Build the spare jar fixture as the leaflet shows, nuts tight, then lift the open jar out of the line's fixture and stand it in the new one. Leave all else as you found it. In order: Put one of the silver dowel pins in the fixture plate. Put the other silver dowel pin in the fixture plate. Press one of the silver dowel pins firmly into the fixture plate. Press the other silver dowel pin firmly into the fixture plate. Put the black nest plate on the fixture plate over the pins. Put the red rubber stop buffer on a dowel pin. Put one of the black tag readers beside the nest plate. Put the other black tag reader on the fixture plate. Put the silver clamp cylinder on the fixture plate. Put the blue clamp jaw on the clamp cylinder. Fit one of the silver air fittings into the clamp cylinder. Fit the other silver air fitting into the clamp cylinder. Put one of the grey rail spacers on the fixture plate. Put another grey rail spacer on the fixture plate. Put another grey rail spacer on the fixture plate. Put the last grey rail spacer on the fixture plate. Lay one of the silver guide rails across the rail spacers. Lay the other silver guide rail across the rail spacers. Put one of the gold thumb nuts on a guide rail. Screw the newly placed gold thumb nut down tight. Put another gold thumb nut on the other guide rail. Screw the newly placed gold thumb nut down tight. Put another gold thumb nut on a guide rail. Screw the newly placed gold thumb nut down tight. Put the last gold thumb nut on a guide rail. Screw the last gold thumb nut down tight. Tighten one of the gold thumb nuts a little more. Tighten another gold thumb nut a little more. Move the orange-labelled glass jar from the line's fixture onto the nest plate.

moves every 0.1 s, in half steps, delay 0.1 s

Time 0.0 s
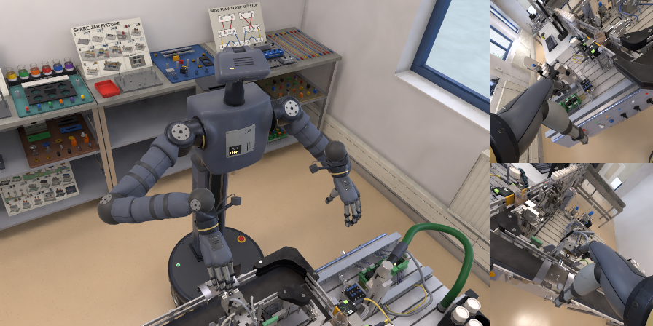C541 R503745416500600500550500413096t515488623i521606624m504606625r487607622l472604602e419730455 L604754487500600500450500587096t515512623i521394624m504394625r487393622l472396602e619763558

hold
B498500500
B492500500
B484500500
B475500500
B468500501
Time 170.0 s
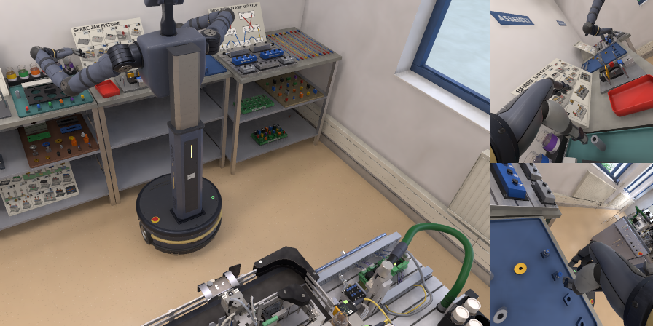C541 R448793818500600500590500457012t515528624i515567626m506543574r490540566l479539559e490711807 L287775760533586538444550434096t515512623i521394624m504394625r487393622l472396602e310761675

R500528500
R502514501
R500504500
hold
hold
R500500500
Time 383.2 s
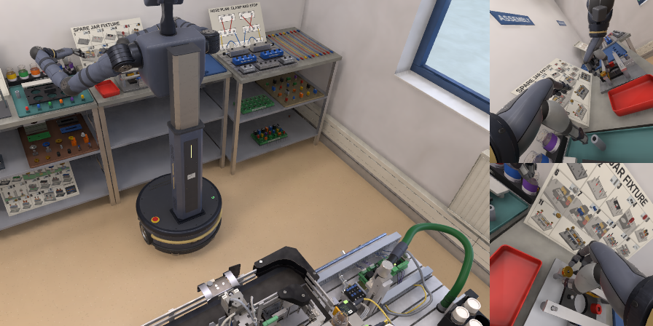C541 R339789777500600500450500586016t513525625i517569625m507545565r490542558l478541553e423723791 L287775760533586538444550434096t515512623i521394624m504394625r487393622l472396602e310760675

Rt485506500i514494500m500499502r500499502
Rt487508500i512493500l500500501
Rt495509500i504492500m500500502l500500501
Rt504510500i498491499r500500501l500500501
Rt509511499i494489497
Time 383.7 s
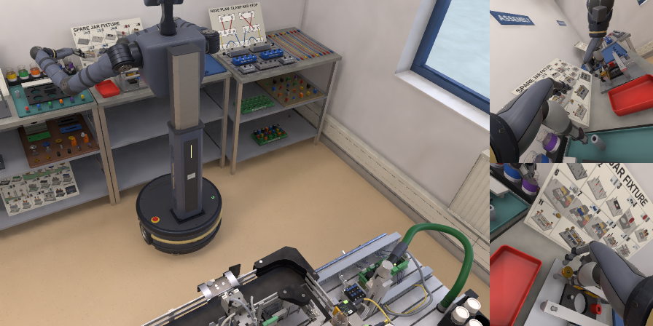C541 R339789777500600500450500586002t499535625i530560625m507545568r490541561l478540555e423723791 L287775760533586538444550434096t515512623i521394624m504394625r487393622l472396602e310760675

Rt510506500i495492498m500500501r500500501l500500501
Ri495493498
Rt509504500i495494498r500500501
Rt510504499i494494497
Rt511505498i493494497
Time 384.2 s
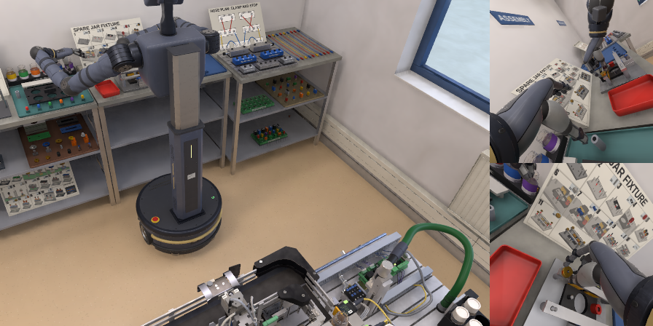C541 R339789777500600500450500586003t503534625i526561626m507545569r490541562l478540556e423723792 L287775760533586538444550434096t515512623i521394624m504394625r487393622l472396602e310760675

Rt512505498i493494497
Rt512507498i494493497
Rt511508497i494492497
Rt510509497
Rt505499500i497501500
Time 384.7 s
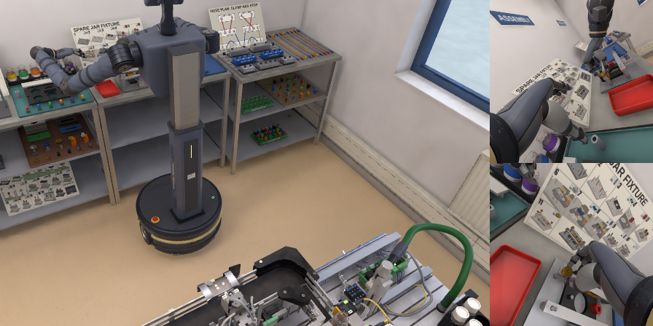C541 R339789777500600500450500586010t513529625i515564625m507545569r490541562l478540556e423723791 L287775760533586538444550434096t515512623i521394624m504394625r487393622l472396602e310760675

Rt503497500i499504500m500500501
Rt502496500i499505500
Rt499497500i502504500l501500501
Rt491499500i508501500
Rt485504500i514496500
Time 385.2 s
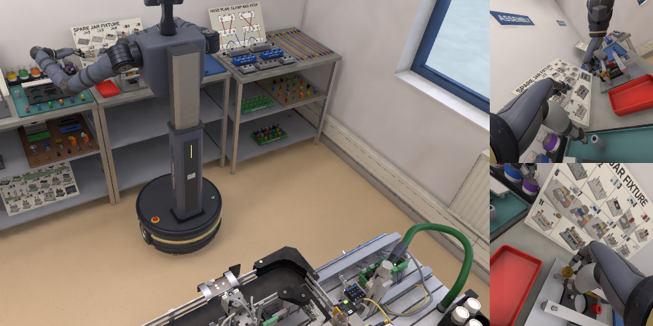C541 R339789776500600500449500586017t513525625i517569625m507545569r490541562l479540557e423723791 L287775760533586538444550434096t515512623i521394624m504394625r487393622l472396602e310760675

Rt484508500i514493500
Rt491509500i509492500
Rt500510500i501491499
Rt507511499i495489498
Rt509510499i494490497
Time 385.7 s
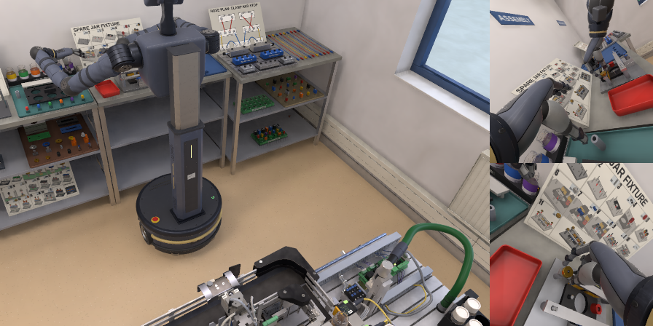C541 R339789777500600500450500586001t500536625i530559625m507545569r490541562l479540557e423723791 L287775760533586538444550434096t515512623i521394624m504394625r487393622l472396602e310760675

Rt509505500i495493498
Rt509504500i495494498
Rt510504499i495494497
R501500498t511505498i494494497
Rt511506498i493494497
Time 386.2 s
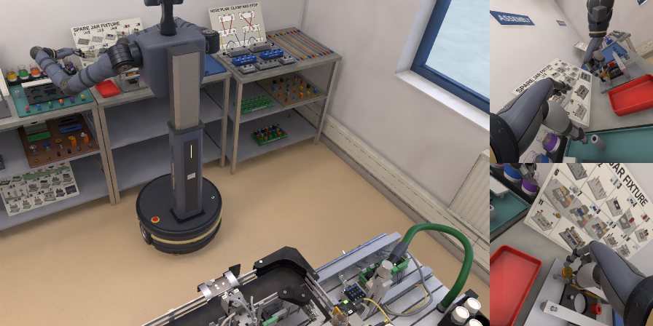C541 R339789777500600500450500586005t504533625i525561625m507545569r490541562l479540557e423723792 L287775760533586538444550434096t515512623i521394624m504394625r487393622l472396602e310760675

Rt511506498i493493497
Rt511508498i494492497
Rt510509497i496491497
Rt509510497
Rt504498500i498502500
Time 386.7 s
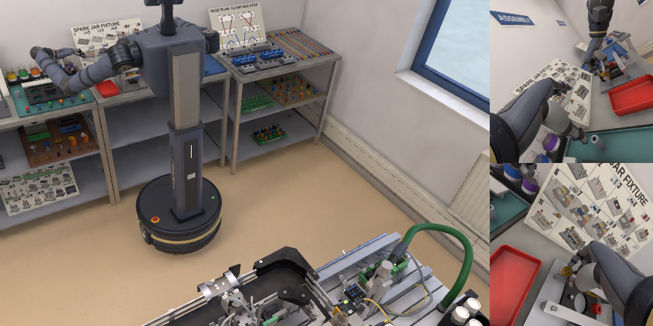C541 R339789777500600500450500586010t514529625i516564625m507545569r490541562l479540557e423723791 L287775760533586538444550434096t515512623i521394624m504394625r487393622l472396602e310760675

Rt502495500i499505500
Rt500496500i500505500
Rt494498500i505503500
Rt487502500i512498500
Rt484507500i515494500
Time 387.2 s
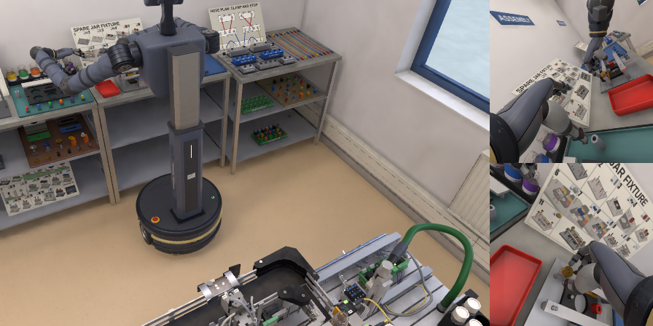C541 R339789776500600500449500586016t510525625i520569625m507545569r490541562l479540557e423723791 L287775760533586538444550434096t515512623i521394624m504394625r487393622l472396602e310760675

Rt488509500i512492500
Rt496509499i504492499
Rt505510499i497490498
Rt508511499i493489497
Rt509505500i495492498
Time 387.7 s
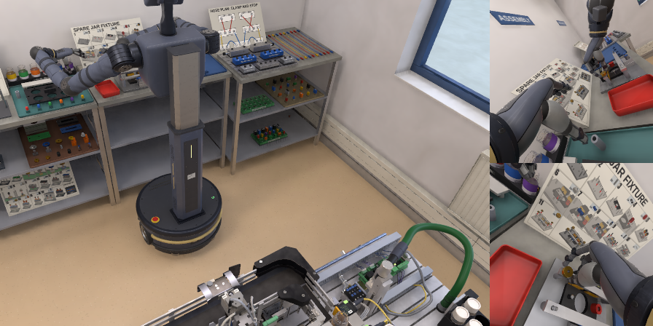C541 R339789777500600500450500586001t501536624i529559625m507545569r490541562l479540557e423723791 L287775760533586538444550434096t515512623i521394624m504394625r487393622l472396602e310760675

Ri495493498
Rt509504500i495494498
Rt510504499i494494498
Rt511505498i493494497
Rt512506498i493493497
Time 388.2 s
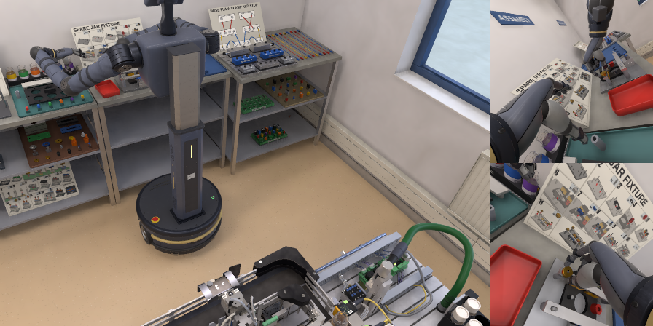C541 R339789777500600500450500586006t505533625i524562626m507545569r490541562l479540557e423723791 L287775760533586538444550434096t515512623i521394624m504394625r487393622l472396602e310760675

Rt512507498i493493497
Rt511508497i495492497
Rt509510497
Rt504499500i498501500
Rt502496500i499504500
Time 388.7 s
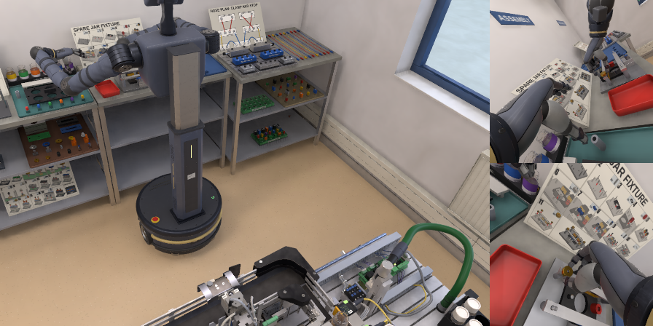C541 R339789777500600500449500586011t515529625i515565625m507545569r490541562l479540557e423723791 L287775760533586538444550434096t515512623i521394624m504394625r487393622l472396602e310760675

Rt501495500i499505500
Rt497497500i503504500
Rt489500500i509500500
Rt484505500i514495500
Rt485508500i514492500
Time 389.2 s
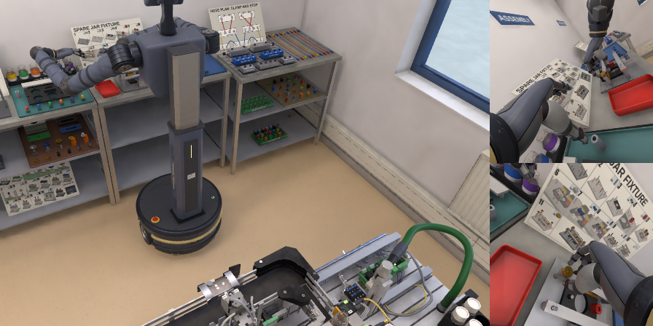C541 R339789776500600500450500586015t506526625i524568625m507545569r490541562l479540557e423723791 L287775760533586538444550434096t515512623i521394624m504394625r487393622l472396602e310760675

Rt493509500i507492500
Rt502510500i500491499
Rt508511499i494489497
Rt510508500i494492498
hold
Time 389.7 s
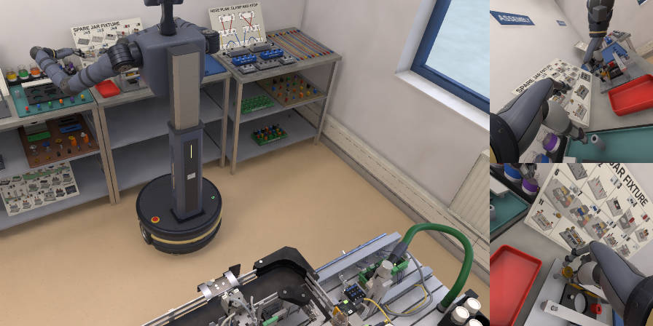C541 R339789777500600500450500586001t501536625i529559625m507545569r490541562l479540557e423723791 L287775760533586538444550434096t515512623i521394624m504394625r487393622l472396602e310760675

Rt509504500i495493498
Rt509505499i494494497
Rt510505498i493494497
Rt511506498i493493497
Rt512507497i494493497
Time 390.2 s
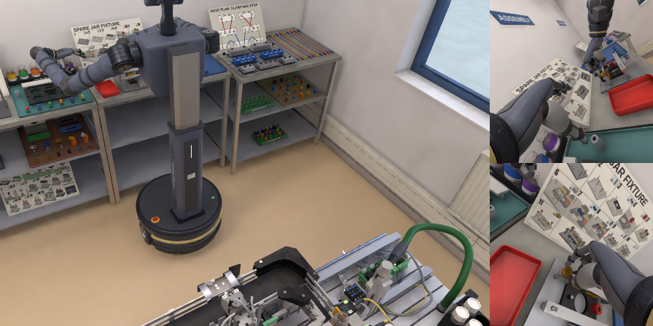C541 R339789777500600500449500586007t506532625i522563626m507545569r490541562l479540557e423723791 L287775760533586538444550434096t515512623i521394624m504394625r487393622l472396602e310760675

Rt511508497i495492497
Rt510509497
Rt505500500i497501500
Rt503498500i498503500
Rt502496500i499505500
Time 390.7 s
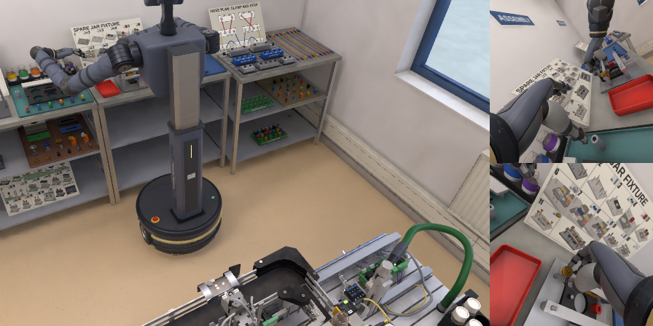C541 R339789777500600500449500586012t515528625i515566626m507545569r490541562l479540557e423723791 L287775760533586538444550434096t515512623i521394624m504394625r487393622l472396602e310760675

R500500500t499497500i500504500
Rt492498500i507502500
Rt486503500i513497500
Rt484507500i515493500
Rt489509500i510492500
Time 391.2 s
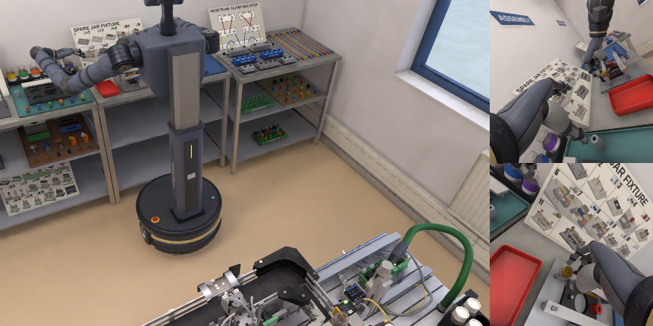C541 R339789777500600500450500586013t503527625i527566626m507545569r490541562l479540557e423723791 L287775760533586538444550434096t515512623i521394624m504394625r487393622l472396602e310760675

Rt498510499i502491499
Rt506511499i496490498
Rt509511499i494489497
Rt509505500i495492498
Ri495493498
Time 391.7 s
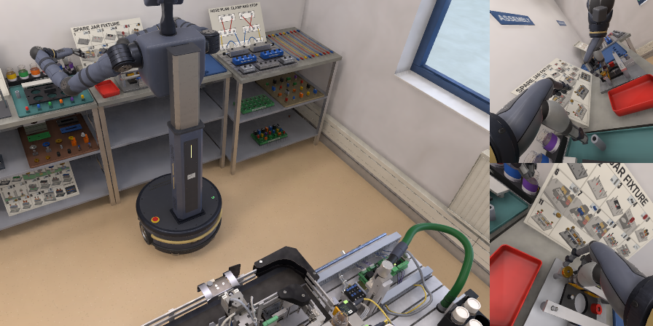C541 R339789777500600500450500586000t501537625i529559625m507545569r490541562l479540557e423723791 L287775760533586538444550434096t515512623i521394624m504394625r487393622l472396602e310760675

Rt509504499i494494497
Rt510504499i493494497
Rt511505498i493494497
Rt512506498i494493497
Rt511507497i494492497
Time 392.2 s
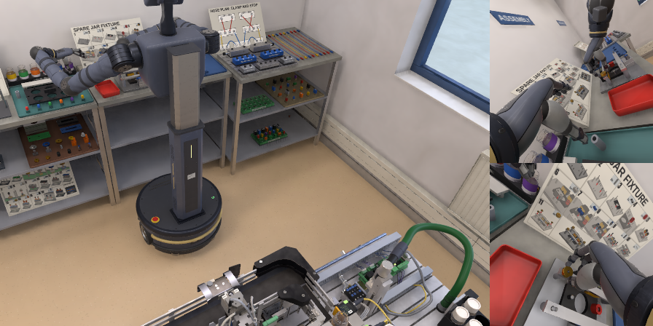C541 R339789777500600500450500586008t507531625i521563626m507545569r490541562l479540557e423723791 L287775760533586538444550434096t515512623i521394624m504394625r487393622l472396602e310760675

Rt511509497
hold
Rt505499500i498502500
Rt503496500i498505500
Rt502496500i499505500
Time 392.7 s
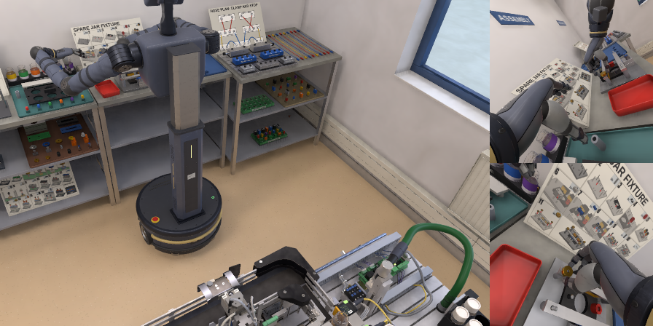C541 R339789777500600500449500586013t515527625i515566625m507545569r490541562l479540557e423723792 L287775760533586538444550434096t515512623i521394624m504394625r487393622l472396602e310760675

Rt495497500i504503500
Rt488501500i511499500
Rt484506500i515494500
Rt486508500i513492500
Rt494509500i505492500
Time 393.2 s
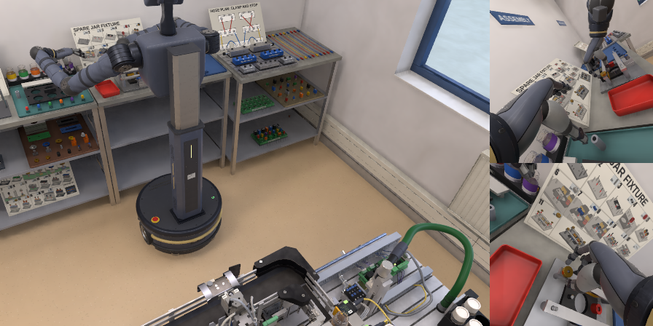C541 R339789777500600500450500586010t500529625i530564626m507545569r490541562l479540557e423723791 L287775760533586538444550434096t515512623i521394624m504394625r487393622l472396602e310760675

Rt503510500i498491499
Rt509511499i494489497
Rt510507500i495492498
Ri495493498
Rt509504499i495494497
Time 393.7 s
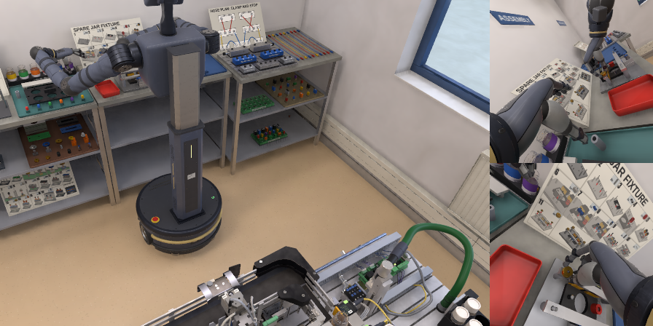C541 R339789777500600500450500586001t502536625i528559626m507545569r490541562l479540557e423723791 L287775760533586538444550434096t515512623i521394624m504394625r487393622l472396602e310760675

Rt509504499i494494497
Rt510504498i493494497
Rt511505498i493493497
Rt512507498i494493497
Ri495492497
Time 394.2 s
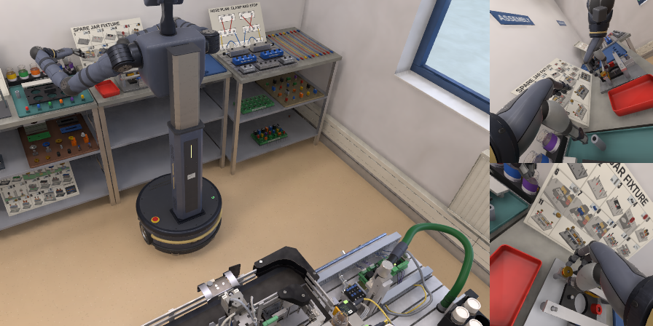C541 R339789777500600500450500586008t509531625i520563625m507545569r490541562l479540557e423723791 L287775760533586538444550434096t515512623i521394624m504394625r487393622l472396602e310760675

Rt510509498
Rt505499500i497501500
Rt504496499i498504500
Rt503495499i499505500
Rt499497500i502504500
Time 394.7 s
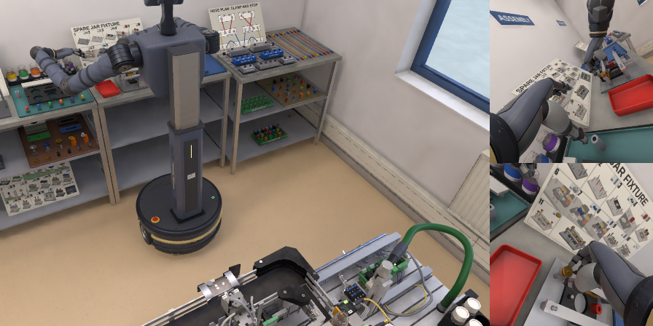C541 R339789776500600500449500586015t516526625i515567625m507545569r490541562l479540557e423723791 L287775760533586538444550434096t515512623i521394624m504394625r487393622l472396602e310760675

Rt491499500i508501500
Rt485504500i514496500
Rt484508500i514492500
Rt491509500i509492500
Rt500510500i501491499
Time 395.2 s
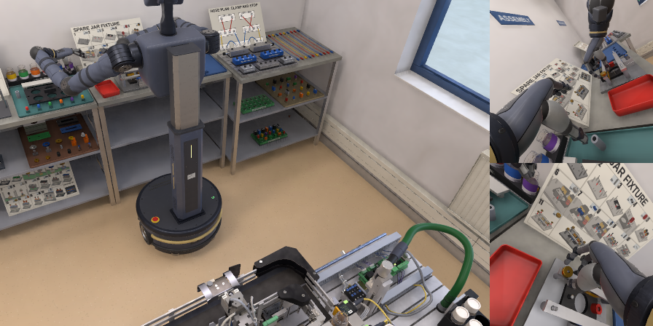C541 R339789777500600500450500586008t499530625i531563626m507545569r490541562l479540557e423723791 L287775760533586538444550434096t515512623i521394624m504394625r487393622l472396602e310760675

Rt507511499i495490498
Rt508510499i493490497
Rt508505500i495493498
Rt508504500i495493498
Rt509504499i495494497
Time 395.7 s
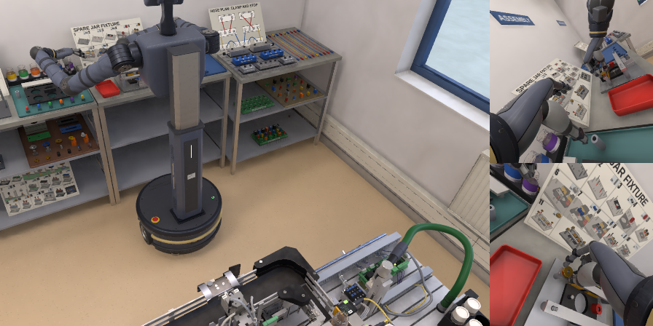C541 R339789777500600500450500586002t502535625i528560626m507545569r490541562l479540557e423723791 L287775760533586538444550434096t515512623i521394624m504394625r487393622l472396602e310760675

Rt510504498i494494497
Rt511505498i493494497
Rt511506498i493493497
Rt511508498i494492497
Rt510509498
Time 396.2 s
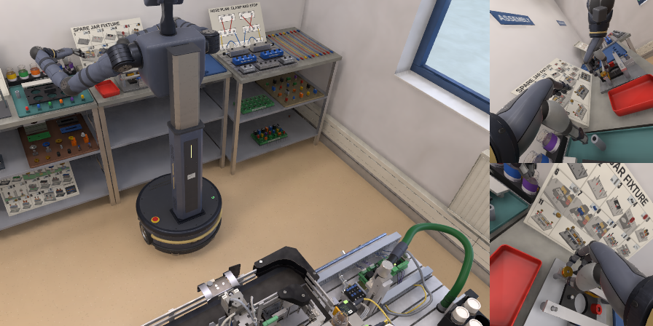C541 R339789777500600500450500586009t510530625i518564625m507545569r490541562l479540557e423723791 L287775760533586538444550434096t515512623i521394624m504394625r487393622l472396602e310760675

Ri498491498
Rt504498499i498503500
Rt503495499i499505500
Rt501495500
Rt494497500i505502500
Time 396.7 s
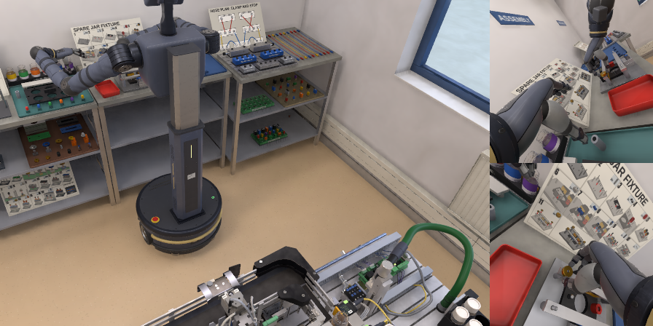C541 R339789776500600500449500586015t516526624i515568625m507545569r490541562l479540557e423723791 L287775760533586538444550434096t515512623i521394624m504394625r487393622l472396602e310760675

Rt487502500i512498500
Rt483507500i515494500
Rt488509500i512492500
Rt496509500i504492499
Rt505511499i497490498
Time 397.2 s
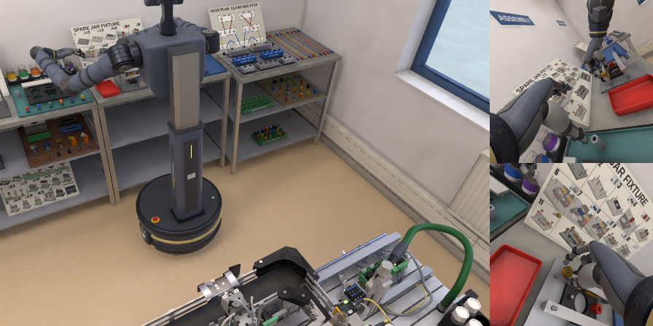C541 R339789777500600500450500586006t498532625i531561625m507545569r490541562l479540557e423723791 L287775760533586538444550434096t515512623i521394624m504394625r487393622l472396602e310760675

Rt509511499i494490497
Rt509506500i495493498
Ri495493498
Rt509504499i495494498
Rt510504499i494494498
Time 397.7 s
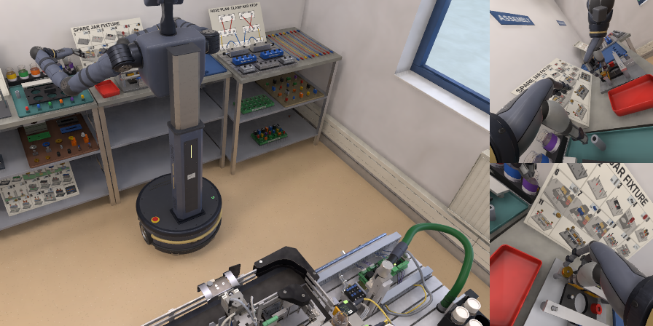C541 R339789777500600500450500586002t503535625i527560625m507545569r490541562l479540557e423723791 L287775760533586538444550434096t515512623i521394624m504394625r487393622l472396602e310760675

Rt511505498i493494497
Rt511506498i493494497
Rt511507498i493493497
Rt511508497
hold
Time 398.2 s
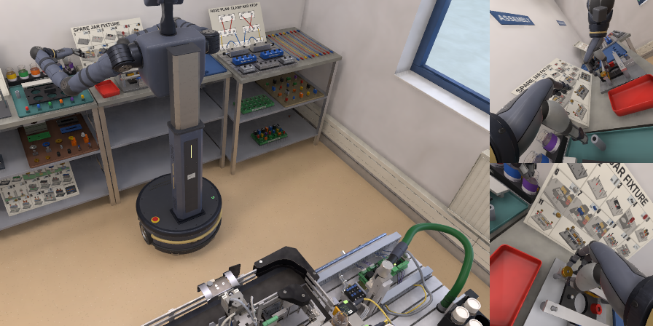C541 R339789777500600500450500586009t511530625i517564625m507545569r490541562l479540557e423723792 L287775760533586538444550434096t515512623i521394624m504394625r487393622l472396602e310760675

Rt505499500i498501500
Rt503496500i498505500
Rt502496500i498505500
Rt497497500i502504500
Rt490500500i510500500
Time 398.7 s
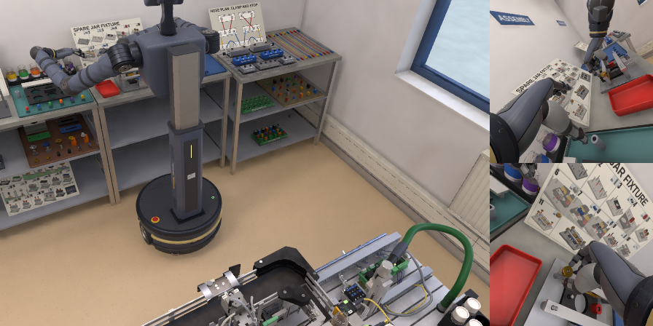C541 R339789776500600500449500586016t515525625i515569625m507545569r490541562l479540557e423723791 L287775760533586538444550434096t515512623i521394624m504394625r487393622l472396602e310760675

Rt484505500i515495500
Rt485508500i514492500
Rt492509500i507492500
Rt501510500i499491499
Rt508511499i494490497
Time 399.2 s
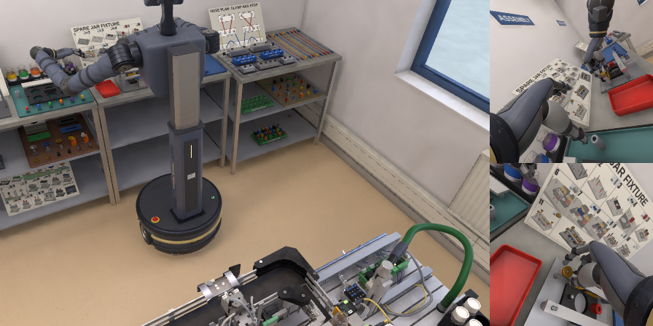C541 R339789776500600500450500586004t499534625i531560625m507545569r490541562l479540557e423723791 L287775760533586538444550434096t515512623i521394624m504394625r487393622l472396602e310760675

Rt510507500i494492498
hold
Rt509504500i496494498
Rt509505499i495494497
Rt511505498i494494497
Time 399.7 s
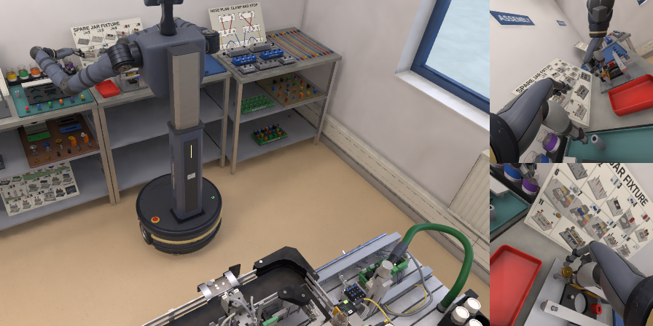C541 R339789777500600500449500586004t503534625i527560626m507545569r490541562l479540557e423723791 L287775760533586538444550434096t515512623i521394624m504394625r487393622l472396602e310760675

Rt511506498i493494497
Rt511507497i493493497
Rt511508497i494492497
Rt510509497
Rt505499500i497501500
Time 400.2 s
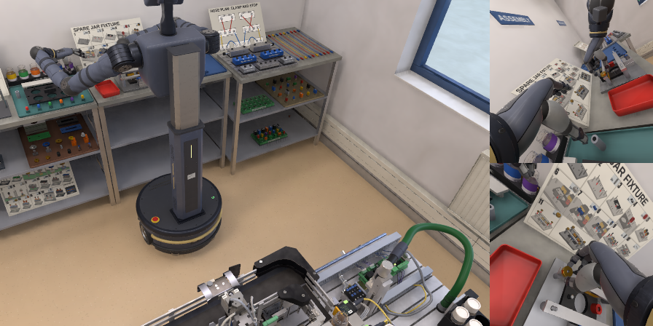C541 R339789777500600500450500586010t513529625i516564625m507545569r490541562l479540557e423723792 L287775760533586538444550434096t515512623i521394624m504394625r487393622l472396602e310760675

Rt503497500i498503500
Rt502495500i499506500
Rt500497500i501504500
R500500500t493499500i507502500
Rt486504500i513497500
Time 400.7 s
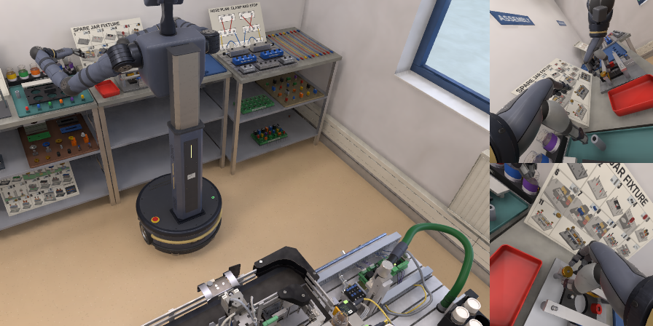C541 R339789776500600500449500586017t514525625i517569625m507545569r490541562l479540557e423723791 L287775760533586538444550434096t515512623i521394624m504394625r487393622l472396602e310760675

Rt484507500i515493500
Rt489509500i510492500
Rt498509499i502491499
Rt506511499i496490498
Rt509511499i494489497
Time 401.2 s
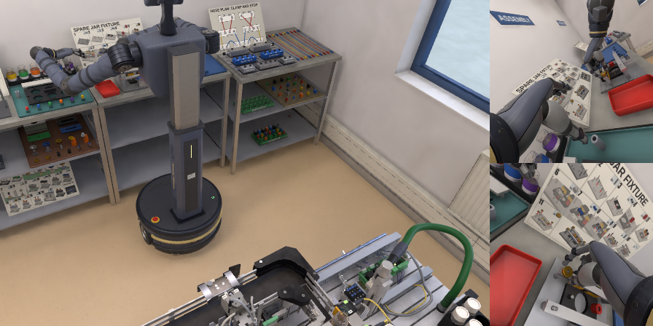C541 R339789776500600500450500586001t500536625i530559625m507545569r490541562l479540557e423723791 L287775760533586538444550434096t515512623i521394624m504394625r487393622l472396602e310760675

Rt509505500i495493498
Ri495494498
Rt509504500i494494498
Rt510505499i494494498
Rt511505498i493494497
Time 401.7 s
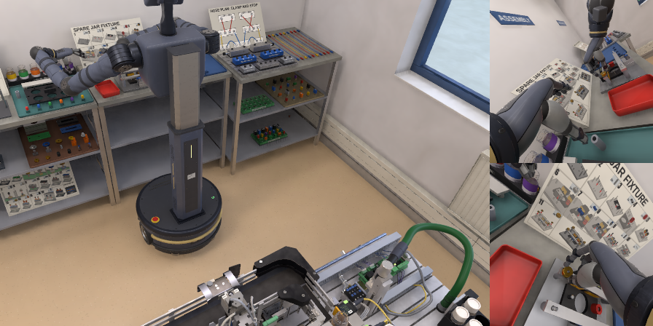C541 R339789776500600500449500586004t504533625i525561626m507545569r490541562l479540557e423723791 L287775760533586538444550434096t515512623i521394624m504394625r487393622l472396602e310760675

Rt512506498i493493497
Rt512508497i494493497
Rt510509497i495492497
Rt509510497
Rt504499500i498502500
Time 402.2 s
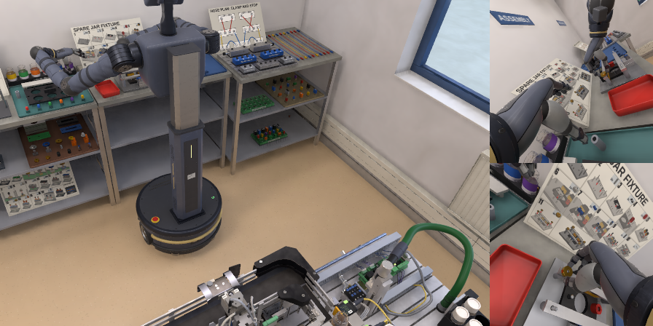C541 R339789777500600500450500586010t514529625i515564625m507545569r490541562l479540557e423723791 L287775760533586538444550434096t515512623i521394624m504394625r487393622l472396602e310760675

Rt502496500i499505500
Rt501495500
Rt495497500i504503500
Rt488501500i511499500
Rt484506500i515495500
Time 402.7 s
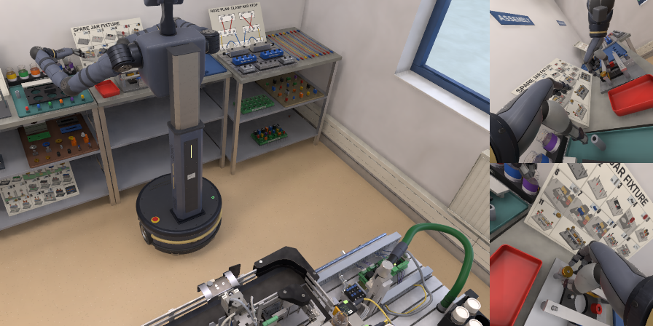C541 R339789776500600500450500586017t511525625i519569625m507545569r490541562l479540557e423723791 L287775760533586538444550434096t515512623i521394624m504394625r487393622l472396602e310760675

Rt486508500i513493500
Rt495509500i506492500
Rt503511499i498490498
Rt509512499i494489497
Rt509507500i494492498
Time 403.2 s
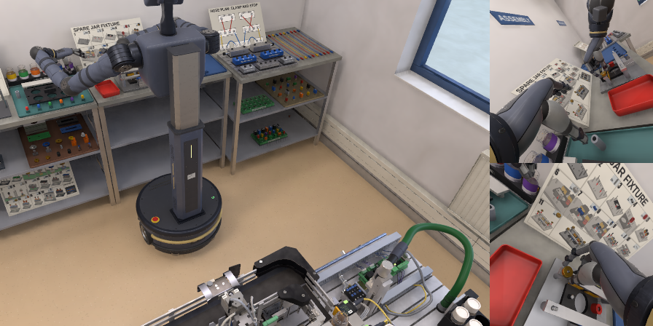C541 R339789776500600500450500586001t501536625i529559625m507545569r490541562l479540557e423723791 L287775760533586538444550434096t515512623i521394624m504394625r487393622l472396602e310760675

Rt508505500
Rt509504499i495494498
Rt509505499i494494497
Rt510505498i493494497
Rt511506498i493494497
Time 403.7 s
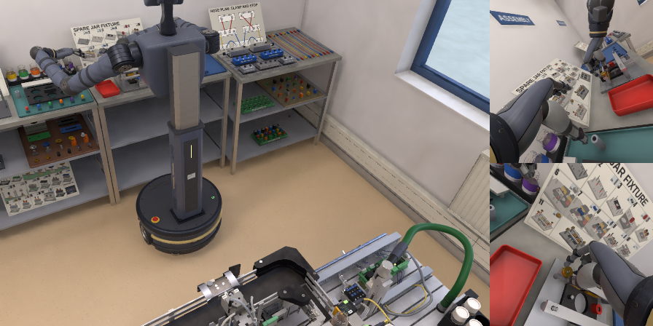C541 R339789777500600500449500586006t505533625i524562626m507545569r490541562l479540557e423723791 L287775760533586538444550434096t515512623i521394624m504394625r487393622l472396602e310760675

Rt512507497i494493497
Rt511508497i495492497
Rt509510497
Rt504499500i497501500
Rt503497500i499504500
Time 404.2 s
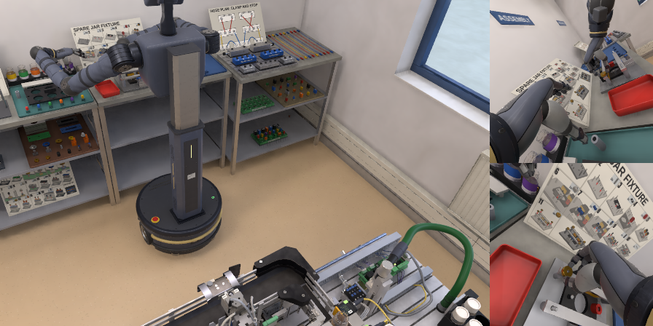C541 R339789777500600500450500586010t514529625i515564625m507545569r490541562l479540557e423723791 L287775760533586538444550434096t515512623i521394624m504394625r487393622l472396602e310760675

Rt502495500i499505500
Rt499497500i502504500
Rt491499500i508501500
Rt485504500i514496500
Rt484508500i514493500
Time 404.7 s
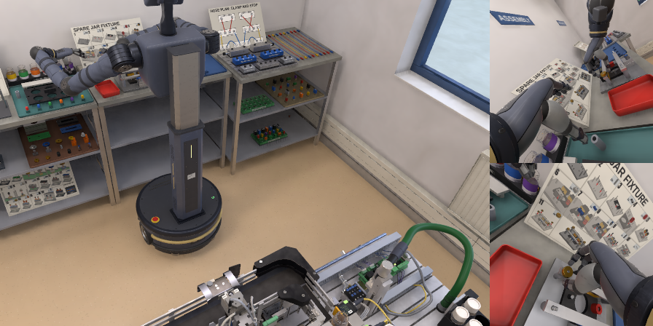C541 R339789776500600500450500586016t508525625i523568625m507545569r490541562l479540557e423723791 L287775760533586538444550434096t515512623i521394624m504394625r487393622l472396602e310760675

Rt491509500i509492500
Rt500510500i501491499
Rt507511499i495489498
Rt509510499i494490497
Rt509505500i495493498
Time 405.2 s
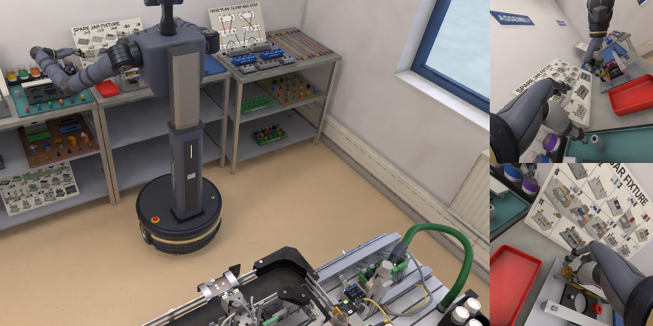C541 R339789777500600500450500586000t501536625i529558625m507545569r490541562l479540557e423723791 L287775760533586538444550434096t515512623i521394624m504394625r487393622l472396602e310760675

Ri495494498
Rt509504499i494494497
Rt510505498i493494497
Rt511505498i493494497
Rt511507497i493493497
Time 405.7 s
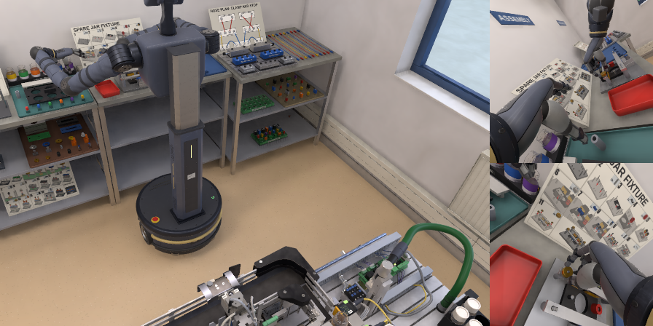C541 R339789777500600500449500586007t506532625i523562625m507545569r490541562l479540557e423723791 L287775760533586538444550434096t515512623i521394624m504394625r487393622l472396602e310760675

Rt511508497i494492497
Rt510509497
Ri498491498
Rt504498500i499503500
Rt502496500i499506500
